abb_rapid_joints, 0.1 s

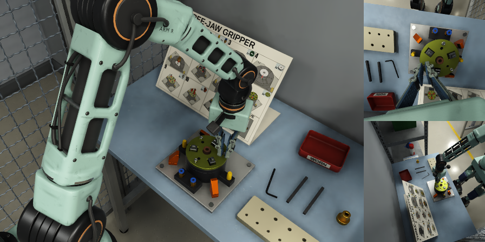R joints -15 29 -20 110 14 43 144, 486 -15 106, 0 0 -100, -38 93 0, 9. Torso joints 405. Base. Camera -28 -317 867, 50 45 -74, 67 -74 1
MoveAbsJ [-14.9,29.0,-20.5,110.5,14.1,43.0,144.2], vmax, fine, tool0;
g_MoveTo 8.6;
Set_torso [404.7];
Set_base [0.0,0.0,0.0];

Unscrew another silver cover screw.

MoveAbsJ [-11.5,28.6,-16.4,110.4,11.3,42.5,129.4], vmax, fine, tool0;
g_MoveTo 0.0;
Set_base [0.1,0.0,0.0];
